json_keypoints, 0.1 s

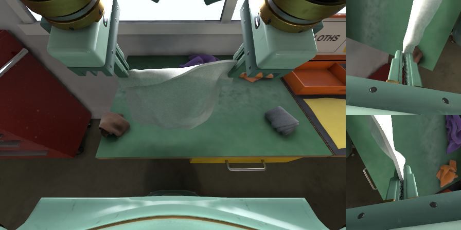R 380 -124 1119, 38 -1 -93, 93 -1 38, 3. L 380 103 1120, 37 0 -93, -93 1 -37, 5. Base. Head 0 57. Camera 166 0 1281, 54 0 -84, 0 -100 0
{"right": {"points": [334.4, -123.0, 1229.7, 369.2, -124.2, 1114.3, 390.7, -124.4, 1123.1]}, "left": {"points": [334.7, 103.3, 1231.6, 367.7, 102.9, 1115.5, 391.3, 102.7, 1125.0]}, "base": [0.0, 0.0, 0.000], "head": [0.001, 0.999]}

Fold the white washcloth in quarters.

{"right": {"points": [337.1, -123.4, 1228.9, 373.2, -124.5, 1114.0, 391.7, -124.7, 1121.6]}, "left": {"points": [337.5, 103.0, 1230.8, 369.3, 102.7, 1114.3, 394.8, 102.5, 1124.5]}, "base": [-21.5, -1.1, 0.000], "head": [0.004, 0.997]}
